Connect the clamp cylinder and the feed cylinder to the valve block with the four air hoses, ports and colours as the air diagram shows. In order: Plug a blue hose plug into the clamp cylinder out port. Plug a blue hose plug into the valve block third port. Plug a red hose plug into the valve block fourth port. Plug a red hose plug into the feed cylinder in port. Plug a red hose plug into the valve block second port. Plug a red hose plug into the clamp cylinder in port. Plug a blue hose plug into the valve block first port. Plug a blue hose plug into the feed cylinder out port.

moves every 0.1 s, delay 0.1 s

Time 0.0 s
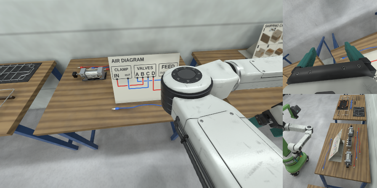C554 R603596277499600500401499516094e522548285 E509553

hold
E494510
E482531
E469553
E465561
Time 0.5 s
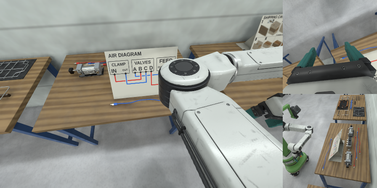C558 R601595282499600500401499512094e520546287 E507557

E473547
hold
hold
hold
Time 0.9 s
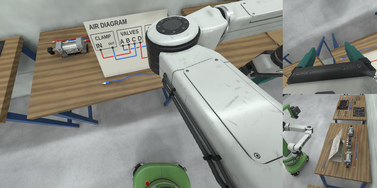C569 R595592296499600500400499501094e514543292 E500568

hold
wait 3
R500496500e500496500
R500488500e500489500
R500480500e500481500
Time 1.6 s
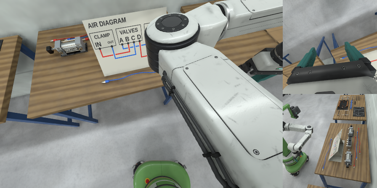C569 R595591297499600500400499501094e514544292 E500569

R500475499e500477500
R500474499e500475500
R500476500e500476500
R500482500e500480500
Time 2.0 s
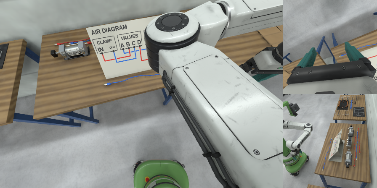C569 R595591297499600500400499501094e514544292 E500569

R500491500e500489500
hold
hold
hold
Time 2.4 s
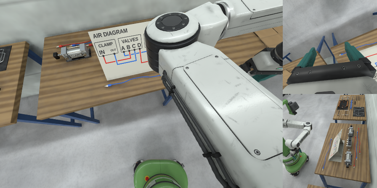C569 R595591297499600500400499501094e513542292 E500569

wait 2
R500499501501500500500
R501498506505501500500e501500500
R502496515510502500500e501501500
R502494523515503500500e502502500
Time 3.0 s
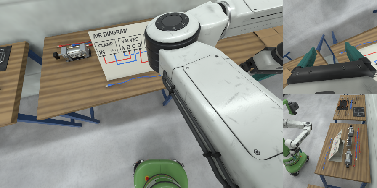C569 R595591299499600505400499502094e514543292 E500569

R503489532521503500500e502503500
R504483537525502500500e503503501
R504476541527501500500e503502501
R503470541527500499500e503503501
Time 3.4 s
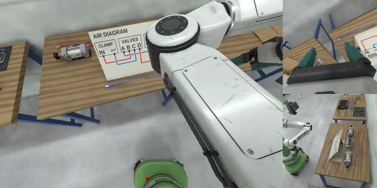C569 R597586313500594535400498505094e515544292 E500569

R502466539527499499500e503502500
R501465533525498499500e503503500
R501467527521497499500e503501500
R500474519516497499500e502502500
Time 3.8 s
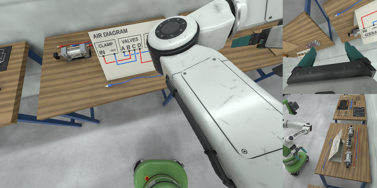C569 R598572328501576566400499502094e516545292 E500569

R500483511510498499500
R499492505
hold
hold
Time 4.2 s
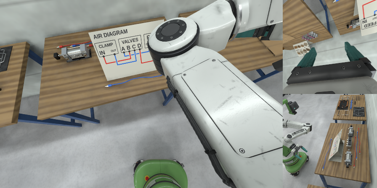C569 R597567332500567574400500500094e516546292 E500569

hold
Re501508499
Re505521497
Re508531494
Re511534492
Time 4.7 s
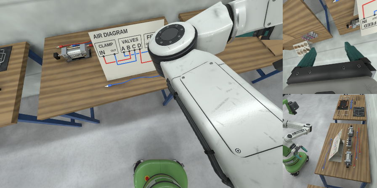C569 R597567332500567574400500500094e517549292 E500569

R500499500501500500500e512534491
Re514533491
Re515531490
Re515527490
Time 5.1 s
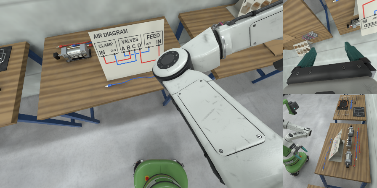C569 R597566332500567574400500500094e522563288 E500569

hold
hold
hold
hold
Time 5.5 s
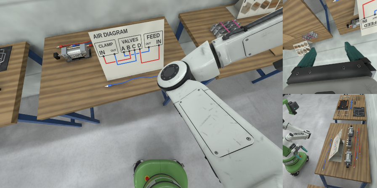C569 R597566332500567574400500500094e526570286 E500569

R501498500e502502500
R503495501501501500500
R506491502502502500500e506501501
R507486504504503499500
R509483505505503499500e509501502
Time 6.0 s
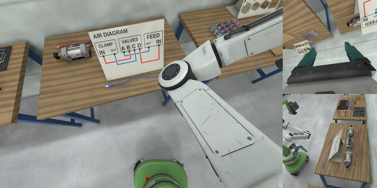C569 R599564333501566575400500501094e527570286 E500569

R511479506506504499500e512501503
R513475506506504499500e515501503
R513471506508505499500e516500503
R513468506509505499500e517500502
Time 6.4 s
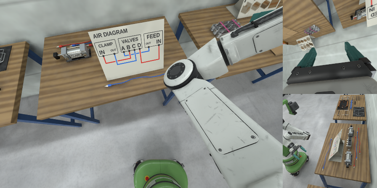C569 R603556335506560580400501507094e532570287 E500569

R513465507509505499500e519500502
R512461507510504500500e522499502
R511460507511504500500e524501502
R510457506511504499500e525501501
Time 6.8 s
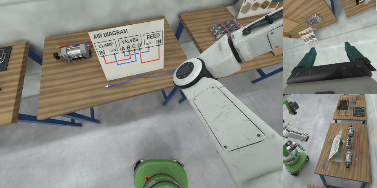C569 R609541338513549586401501514094e540570288 E500569

R507456506512503499500e526501500
R504455505512502500500e527501499
R500457505511501501500e529502498
R497457506511500501500e531501497
